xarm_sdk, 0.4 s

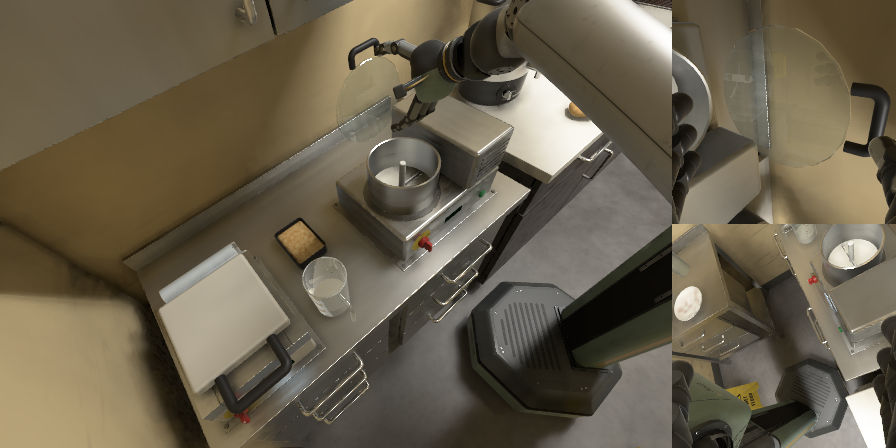R 235 -239 616, 44 52 -73, 44 -84 -32, 126, tips 0 -75 145, 23 74 147, 0 74 147, -23 74 147. L 643 -128 427, 58 -56 -59, 35 -49 80, 123, tips 0 71 145, 23 -69 147, 0 -69 146, -23 -69 147. Camera 645 444 781, 17 -56 -81, -98 -12 -13
right.set_servo_cartesian([234.6, -238.8, 616.2, -156.3, -36.8, 13.0])
right.set_gripper_position(850)
right.move_thumb(0.0, -75.3, 145.1)
right.move_index(23.0, 73.6, 146.7)
right.move_middle(0.0, 73.6, 146.7)
right.move_ring(-23.0, 73.6, 146.7)
left.set_servo_cartesian([643.3, -128.1, 426.8, 126.3, -4.9, 42.1])
left.set_gripper_position(827)
left.move_thumb(0.0, 71.1, 144.7)
left.move_index(23.0, -69.3, 146.6)
left.move_middle(0.0, -69.3, 146.5)
left.move_ring(-23.0, -69.1, 146.5)

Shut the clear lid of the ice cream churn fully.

right.set_servo_cartesian([234.7, -238.8, 616.2, -156.3, -36.9, 13.1])
left.set_servo_cartesian([636.5, -153.9, 439.5, 123.0, -0.4, 44.8])
left.set_gripper_position(826)
left.move_thumb(0.0, 71.1, 144.4)
left.move_index(23.0, -69.3, 146.7)
left.move_middle(0.0, -69.3, 146.4)
left.move_ring(-23.0, -69.5, 146.6)
